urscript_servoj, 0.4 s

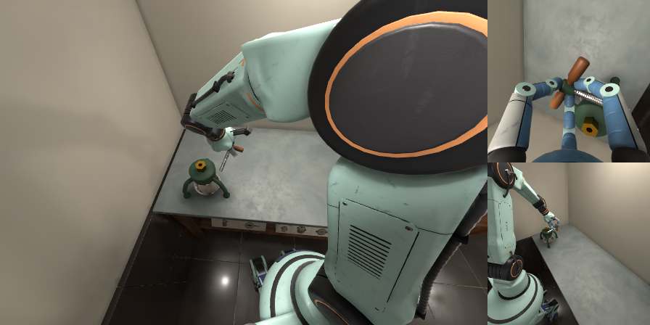R joints -32 13 111 -39 48 -84, 449 158 227, 34 -27 -90, -71 56 -43, 19, tips 0 -19 146, 14 10 145, -13 9 145. Torso joints 280. Base. Camera 42 194 700, 56 -13 -82, -22 -98 0
servoj([-0.5526, 0.2220, 1.9340, -0.6872, 0.8301, -1.4668])
rq_move(221)
set_thumb([0.000, -0.019, 0.146])
set_index([0.014, 0.010, 0.145])
set_middle([-0.013, 0.009, 0.145])
set_torso([0.280])
set_base([0.000, 0.000, 0.0000])

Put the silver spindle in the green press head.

servoj([-0.8801, 0.2936, 1.8609, -1.0744, 1.1949, -0.9965])
rq_move(247)
set_thumb([0.000, 0.004, 0.134])
set_index([-0.006, -0.007, 0.130])
set_middle([0.007, -0.009, 0.128])
set_base([0.000, 0.000, -0.0002])
